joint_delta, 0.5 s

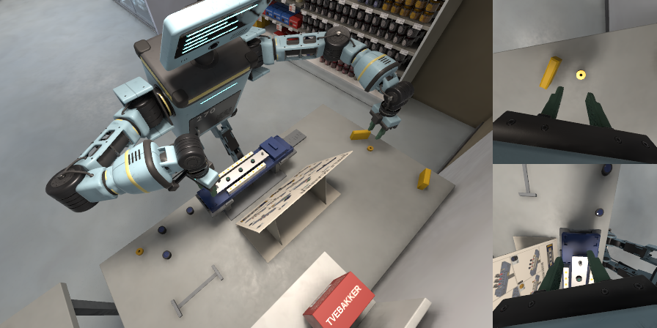R joints 128 58 -87 127 -78 96 -35, 394 -241 231, 0 1 -100, -97 -26 0, 45. L joints 127 51 -117 61 -75 77 75, 594 483 115, -1 0 -100, 92 -39 -1, 43. Torso joints 407. Base. Camera 773 -331 887, -46 32 -83, 64 76 -7

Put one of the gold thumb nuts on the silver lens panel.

R498673516423478558119500 L415452512402514447455500 B500500500
